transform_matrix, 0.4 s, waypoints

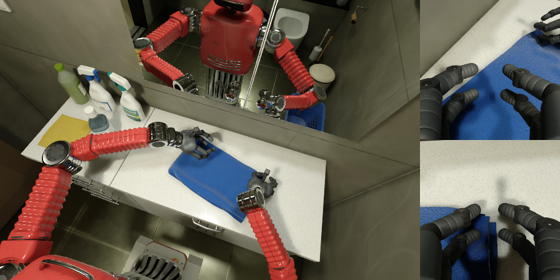R 632 -376 42, 66 -26 -70, -23 -96 15, 21, tips 18 -18 147, 18 18 147, -18 19 146, -18 -21 147. L 664 -106 127, 39 -69 -61, -87 -50 0, 29, tips 18 22 147, 18 -22 146, -18 -22 146, -18 22 146. Camera 257 -206 922, 48 11 -87, 32 -95 5
right matrix: 0.713 -0.231 0.662 0.632 -0.066 -0.962 -0.265 -0.376 0.698 0.145 -0.701 0.042; gripper: 0.021; thumb: 0.018 -0.018 0.147; index: 0.018 0.018 0.147; middle: -0.018 0.019 0.146; ring: -0.018 -0.021 0.147
left matrix: 0.307 -0.868 0.391 0.664 -0.531 -0.497 -0.686 -0.106 0.790 0.003 -0.614 0.127; gripper: 0.029; thumb: 0.018 0.022 0.147; index: 0.018 -0.022 0.146; middle: -0.018 -0.022 0.146; ring: -0.018 0.022 0.146

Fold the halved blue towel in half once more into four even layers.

right matrix: 0.704 -0.035 0.709 0.636 0.123 -0.978 -0.171 -0.371 0.699 0.207 -0.684 0.043; gripper: 0.014; thumb: 0.018 -0.014 0.145; index: 0.018 0.012 0.145; middle: -0.018 0.013 0.145; ring: -0.018 -0.014 0.145
left thumb: 0.018 0.023 0.147; index: 0.018 -0.023 0.146; middle: -0.018 -0.023 0.146; ring: -0.018 0.023 0.146
